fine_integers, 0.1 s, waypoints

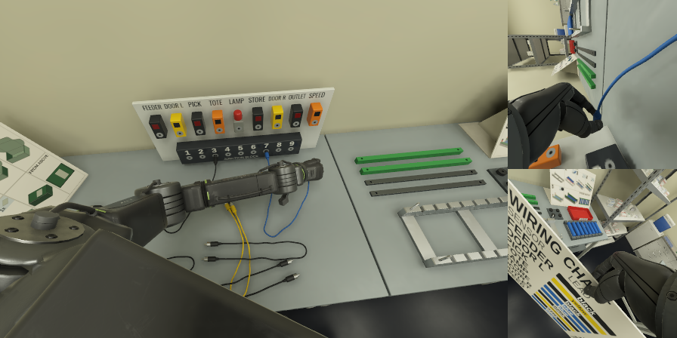R 288 -727 1273, -16 11 -98, 83 -52 -19, 0, tips 12 34 104, 17 44 105, 3 43 104, -11 41 102, -23 41 92. L 585 29 928, 70 24 -67, -35 93 -3, 3, tips 13 -28 104, 13 -49 105, 6 -38 53, -9 -36 47, -18 -35 43. Base. Head 23 54. Camera 120 25 1534, 53 23 -81, 39 -92 0
28799,-72680,127258,-25937,-14381,1297,0,1231,3356,10366,1697,4358,10485,302,4265,10385,-1089,4072,10223,-2322,4114,9166,58497,2865,92799,-4321,22682,1496,293,1298,-2801,10403,1325,-4905,10520,583,-3803,5316,-862,-3552,4693,-1850,-3540,4261,0,0,0,4005,9509

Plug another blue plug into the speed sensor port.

28828,-72594,127374,-25943,-14384,1297,95,1405,6357,8664,1564,2226,9254,381,3572,9958,-927,3648,10024,-2231,4092,9157,59595,1359,102729,-5229,22636,2165,98,1380,-3977,10042,1507,-3802,10059,581,-3805,5309,-893,-3487,4773,-1819,-3541,4247,19,16,6,4000,9509
